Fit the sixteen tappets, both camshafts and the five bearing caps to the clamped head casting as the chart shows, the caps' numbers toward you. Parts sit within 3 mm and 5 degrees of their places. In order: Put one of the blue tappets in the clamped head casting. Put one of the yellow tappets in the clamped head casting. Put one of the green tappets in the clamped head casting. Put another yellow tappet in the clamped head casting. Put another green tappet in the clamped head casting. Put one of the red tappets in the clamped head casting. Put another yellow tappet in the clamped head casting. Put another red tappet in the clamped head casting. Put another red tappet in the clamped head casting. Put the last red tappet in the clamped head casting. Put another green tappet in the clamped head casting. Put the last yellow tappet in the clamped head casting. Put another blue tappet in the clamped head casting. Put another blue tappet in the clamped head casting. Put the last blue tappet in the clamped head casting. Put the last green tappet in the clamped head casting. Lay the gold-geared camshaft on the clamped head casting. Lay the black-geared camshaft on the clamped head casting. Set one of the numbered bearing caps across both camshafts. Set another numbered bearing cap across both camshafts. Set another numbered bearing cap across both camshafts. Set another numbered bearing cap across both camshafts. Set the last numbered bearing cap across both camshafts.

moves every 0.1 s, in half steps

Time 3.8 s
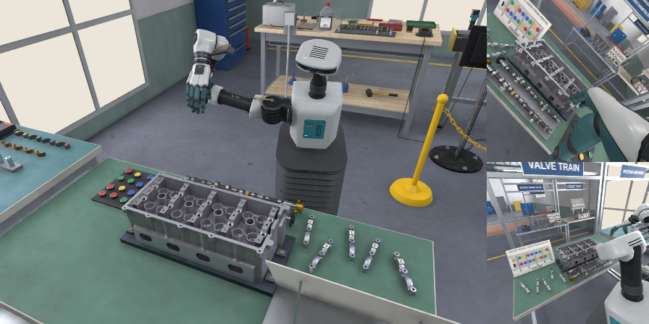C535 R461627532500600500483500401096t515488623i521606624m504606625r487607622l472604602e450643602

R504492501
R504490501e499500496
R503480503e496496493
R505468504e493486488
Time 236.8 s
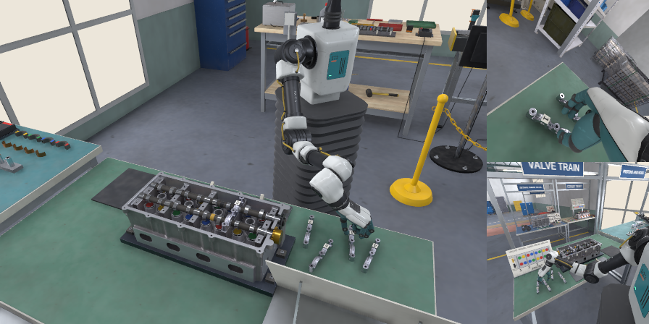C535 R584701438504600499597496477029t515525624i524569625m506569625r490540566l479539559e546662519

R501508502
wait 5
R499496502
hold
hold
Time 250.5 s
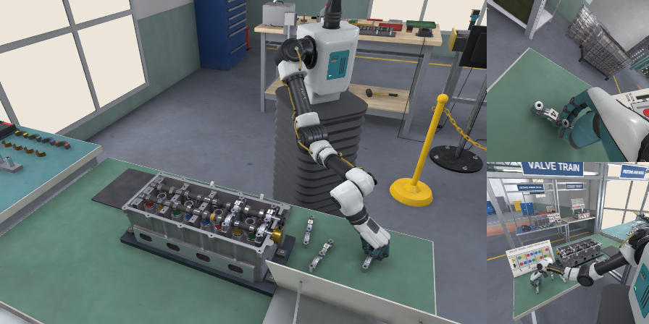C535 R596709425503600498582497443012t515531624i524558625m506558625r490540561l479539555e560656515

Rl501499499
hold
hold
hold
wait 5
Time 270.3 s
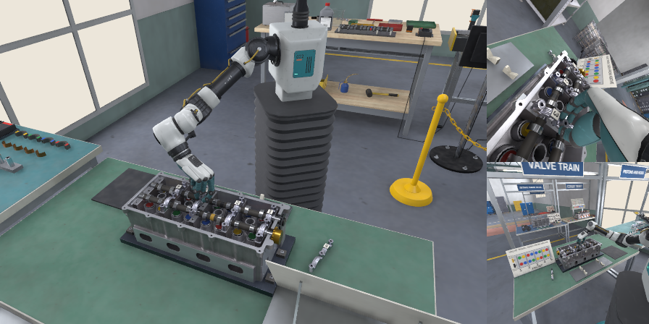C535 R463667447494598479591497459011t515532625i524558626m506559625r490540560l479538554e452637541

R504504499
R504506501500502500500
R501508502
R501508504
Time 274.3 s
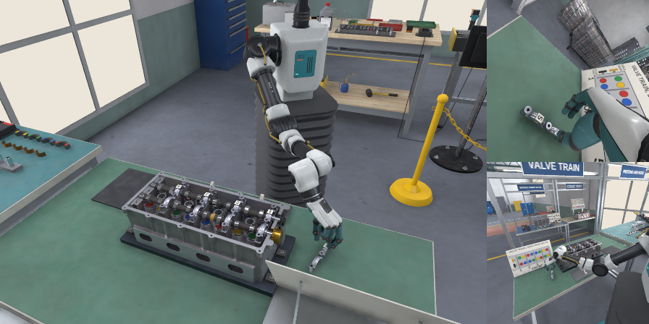C535 R557697426488598481578497437029t515525625i524569626m506569625r491540566l479539560e534653526

R499536502
hold
hold
hold
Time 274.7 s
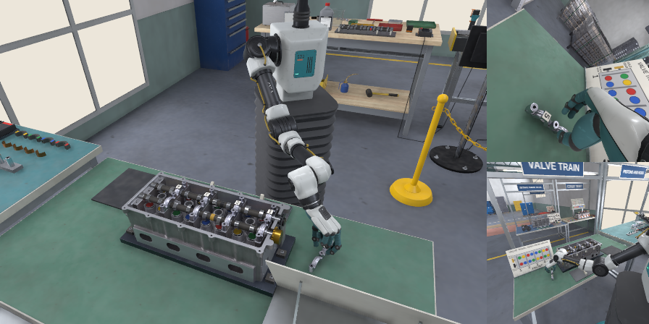C535 R557702426488597481578497437029t515525625i524569626m506569625r491540566l479539560e534653527

R499512502
R499526502
R501530502
R501524502
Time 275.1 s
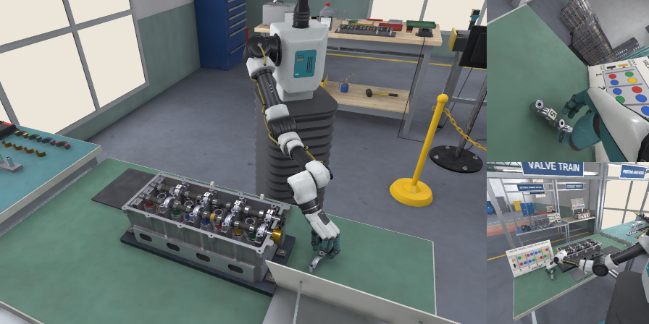C535 R557707426488598481578497437029t515525625i524569626m506569625r491540566l479539560e533653526

R501512502
hold
hold
R501498502t500507500i500492500m500495500
R501500502
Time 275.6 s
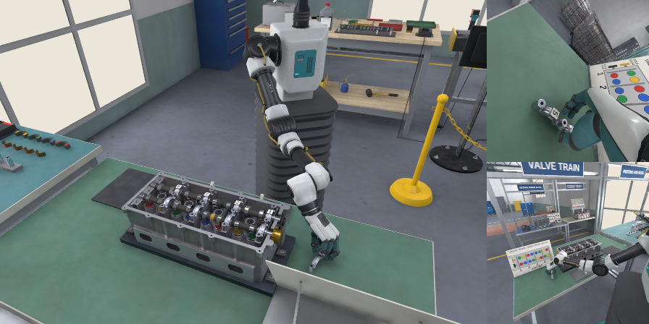C535 R557709426488597481578497437026t515526625i524567626m506568625r491540566l479539560e533653526

R502500501t500507499i500492499m500495500
Rt500506499i500492499m500494500
Rt500501500i500493500m500495500
R501496502i500499500m500494500
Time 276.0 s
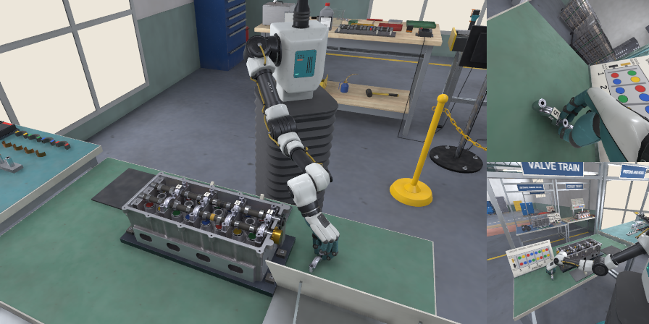C535 R557709426488597481578497437013t515531625i524559626m506560626r491540566l479539560e533653526

Rm500494500
Rt500504499i499495499m500499499
Rt501509498i499492498m500498498l500500499
Rt501513496i499491497m499496497r500500497l500500497
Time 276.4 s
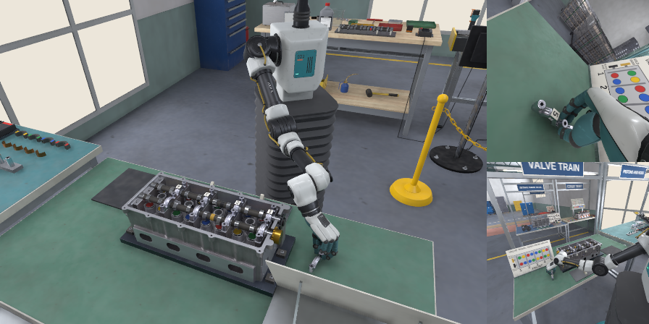C535 R557709426488597481578497437013t515530625i524557626m507559626r491540565l479539559e533653526

Rt501515495i498491497m499494497l501500497
Rt501515496r500500497
Rt502514496r499500497l501501497
hold
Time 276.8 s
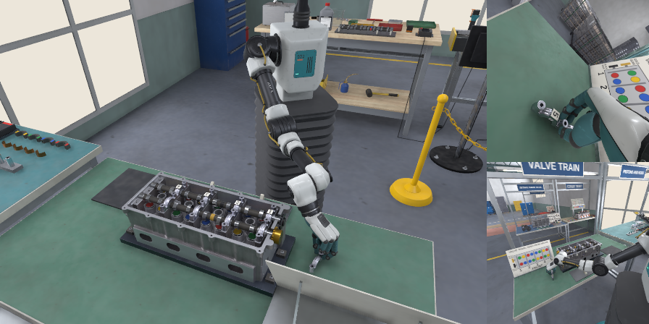C535 R557709426488597481578497437011t514531625i524557626m506558625r490540562l479539556e533653526

Rm500495498r500500497l500500498
Ri499494498l501499499
hold
Rl501499500
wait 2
Ri499495498
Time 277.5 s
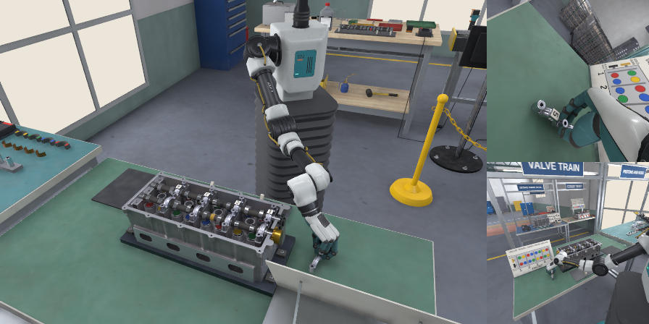C535 R557709426488597481578497437011t515531625i525557626m506558625r491540559l480538554e533653526

hold
hold
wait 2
R501472502
R501446502
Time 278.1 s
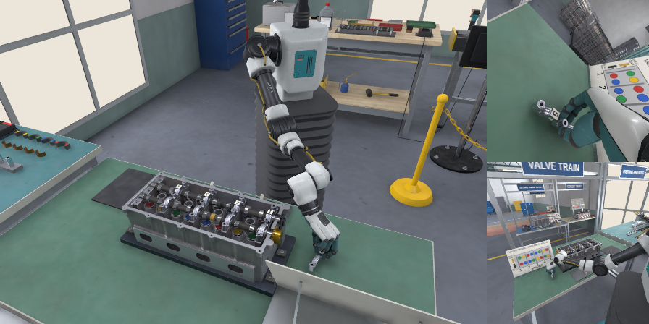C535 R557706426488597481578497437011t515532625i525558626m506558625r491540559l480538554e533653526

R501416502
R501402504
R501390502
R501388502
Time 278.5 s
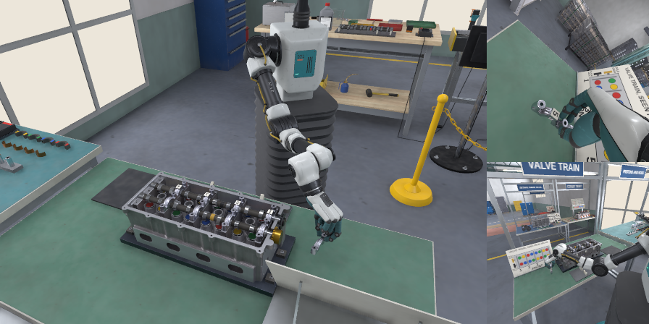C535 R557686426488597481578497437011t515532625i525558626m506558625r491540559l480538554e535652526

R501388502
R501390502
R501396502
R501416502
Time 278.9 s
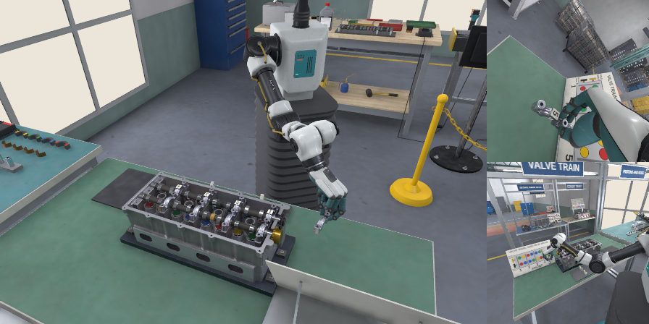C535 R557665426488597481578497437011t515532625i525558626m506558625r491540559l480538554e536647522

R501448502
R501478502
hold
hold
B499498495
